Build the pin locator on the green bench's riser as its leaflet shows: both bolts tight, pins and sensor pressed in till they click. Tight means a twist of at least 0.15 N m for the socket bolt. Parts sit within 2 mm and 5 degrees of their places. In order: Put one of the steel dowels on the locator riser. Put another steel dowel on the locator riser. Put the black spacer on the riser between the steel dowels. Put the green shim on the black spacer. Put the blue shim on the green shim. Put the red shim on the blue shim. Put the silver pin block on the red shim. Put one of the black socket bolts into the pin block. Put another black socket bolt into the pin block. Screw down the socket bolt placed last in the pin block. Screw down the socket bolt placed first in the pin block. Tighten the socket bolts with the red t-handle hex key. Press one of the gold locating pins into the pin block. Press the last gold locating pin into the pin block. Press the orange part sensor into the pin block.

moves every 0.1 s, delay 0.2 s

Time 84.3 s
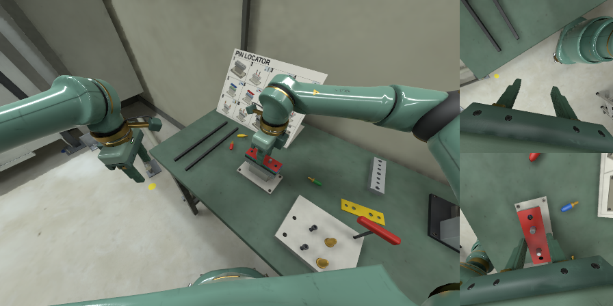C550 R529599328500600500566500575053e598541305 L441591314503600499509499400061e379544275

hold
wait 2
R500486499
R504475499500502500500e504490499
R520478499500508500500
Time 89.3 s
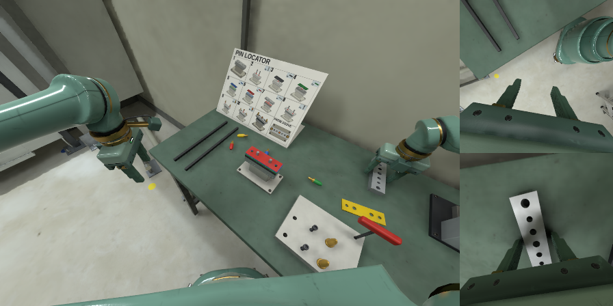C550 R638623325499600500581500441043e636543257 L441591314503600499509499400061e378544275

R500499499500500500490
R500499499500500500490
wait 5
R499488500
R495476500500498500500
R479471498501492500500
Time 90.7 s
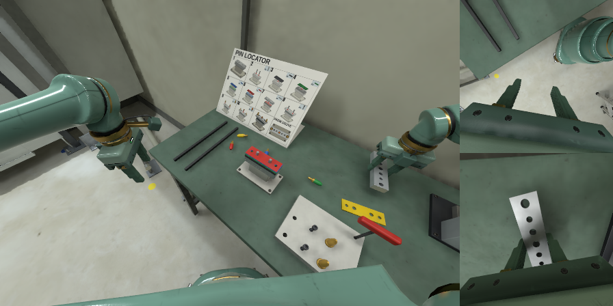C550 R626611324500600500589500454040e637540254 L441591314502600499509499400061e378544275

R440483495500477501500e496499516
R439483494499477501500e494500520
R440483495499477500500e492500525
R440484495500477500500e489500529
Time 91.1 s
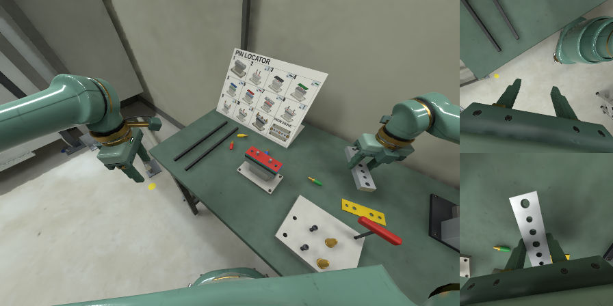C550 R605605323500600500598500482040e636540257 L441591314502600499509499400061e378544275

R440483495500477501500
R439483494499477501500
R440483494500477501500
R441483495500477500500
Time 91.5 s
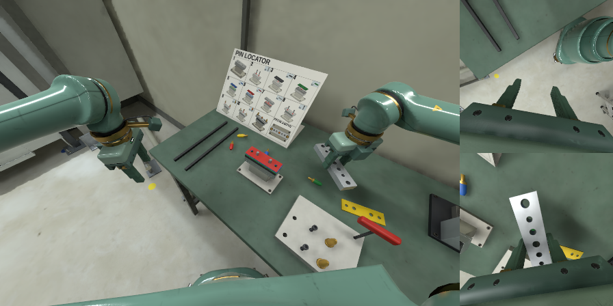C550 R579599321500600500599500516040e631540270 L441591314502600499509499400061e378544275

R441482495500477500500
R440482494500477501500
R442484494500478501500
R447489495500480501500
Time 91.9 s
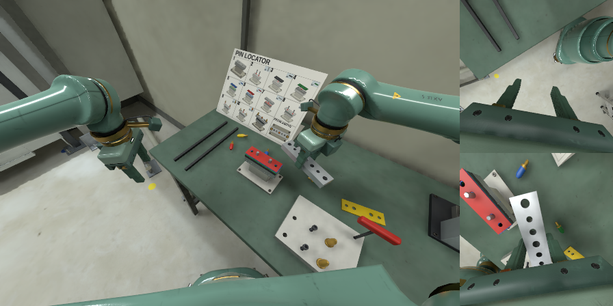C550 R551591319501600500585499552040e615539292 L441591314502600499509499400061e378544275

R455495496500483501500
R471505498500489501500
R488512499
R498509499500499500500
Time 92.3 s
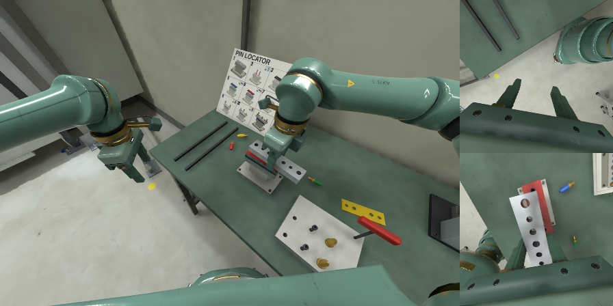C550 R531588317500600500569500572040e603537303 L441591314502600499509499400061e379544275

hold
R500499499
hold
hold
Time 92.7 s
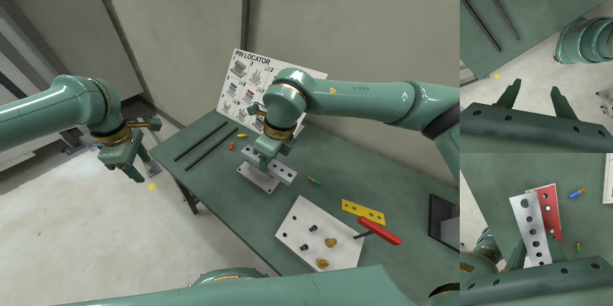C550 R528591317500600500566500575040e600539304 L441591314503600499509499400061e378544275

hold
hold
R501499499
hold
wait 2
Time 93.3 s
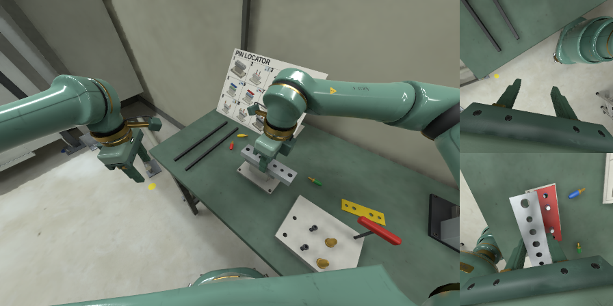C550 R528591317500600500566500575040e600539304 L441591314503600499509499400061e379544275

R500499506
R500500514
R500501518
R501501519
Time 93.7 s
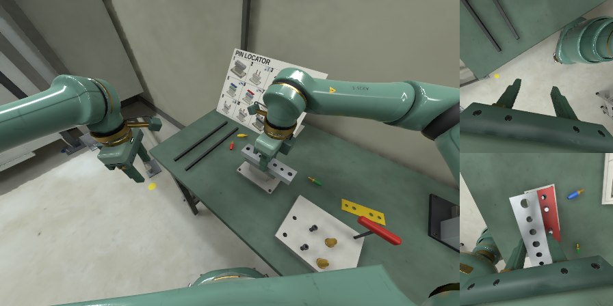C550 R529592319500600500566500575040e600539304 L441591314503600499509499400061e379544275

R501500517
R500500513
R500502507
R500504502
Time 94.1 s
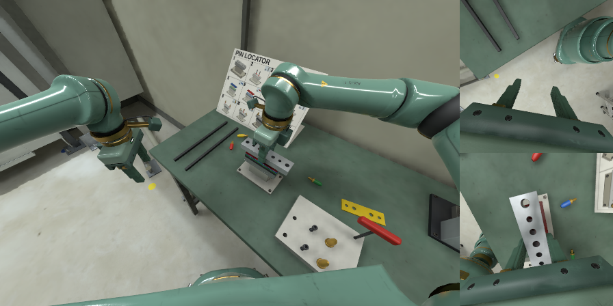C550 R529593327500600500566500575040e598539305 L441591314503600499509499400061e378544275

R500505500
R500505499
hold
hold
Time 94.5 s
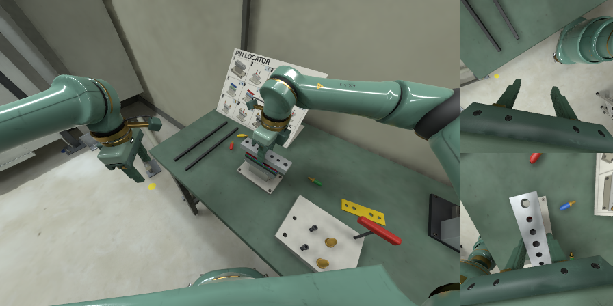C550 R529595328500600500566500575040e598540305 L441591314503600499509499400061e378544275

hold
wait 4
R500501499
R500503500
R500503500
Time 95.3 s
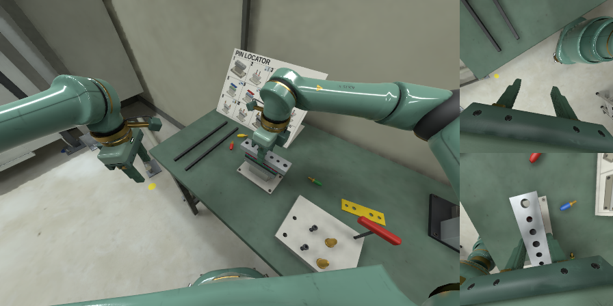C550 R529596328500600500566500575040e598541305 L441591314503600499509499400061e379544275

R500502499
R500501499
hold
hold
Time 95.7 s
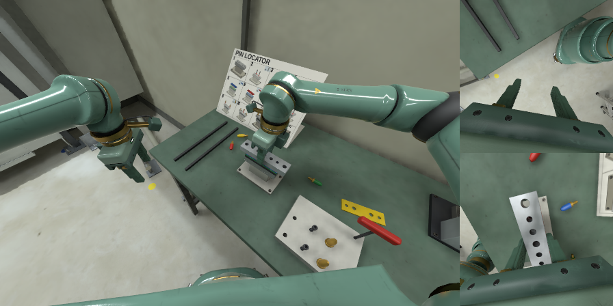C550 R529597328500600500566500575040e598541305 L441591314503600499509499400061e379544275

R500500499500500500521
hold
hold
R500500500
hold
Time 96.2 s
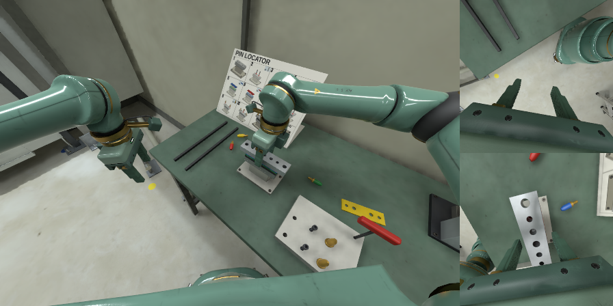C550 R529597328500600500566500575061e598542305 L441591314503600499509499400061e379544275

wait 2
R500490499 L500489499
R500480499 L500478499
R500471500 L500476500
R500468500 L500480500
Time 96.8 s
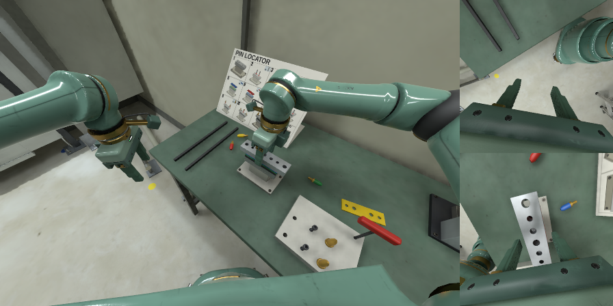C550 R529595328500600500566500575061e598541305 L441588314503600499509499400061e379543275

R500472500 L500488500
R500480499
R500489499
hold
